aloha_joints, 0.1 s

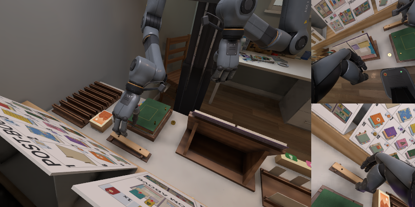R joints 7 12 -32 77 -15 -50 52, 557 -155 102, 0 0 -100, 99 -15 0, 46, tips 17 15 124, 26 78 125, 6 78 125, -13 40 67. L joints -1 27 -52 134 3 -113 76, 306 86 271, -44 -8 -90, -83 -34 44, 10, tips 17 -33 124, 25 -60 124, 6 -61 125, -14 -61 121. Torso joints 931. Base. Camera 852 43 513, -73 -25 -64, -38 92 8
[-0.025, 0.464, -0.911, 2.341, 0.056, -1.978, 1.324, 0.11, 0.017, -0.033, 0.124, 0.025, -0.060, 0.124, 0.006, -0.061, 0.125, -0.014, -0.061, 0.121, 0.122, 0.215, -0.554, 1.347, -0.257, -0.873, 0.909, 0.48, 0.017, 0.015, 0.124, 0.026, 0.078, 0.125, 0.006, 0.078, 0.125, -0.013, 0.040, 0.067, 0.931, 0.000, 0.000, 0.000]

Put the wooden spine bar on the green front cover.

[-0.025, 0.464, -0.911, 2.341, 0.056, -1.978, 1.324, 0.11, 0.016, -0.033, 0.124, 0.024, -0.060, 0.124, 0.006, -0.060, 0.124, -0.013, -0.061, 0.121, 0.137, 0.206, -0.555, 1.305, -0.263, -0.850, 0.919, 0.49, 0.016, 0.015, 0.124, 0.026, 0.078, 0.125, 0.006, 0.078, 0.125, -0.013, 0.040, 0.066, 0.931, 0.000, 0.000, 0.000]
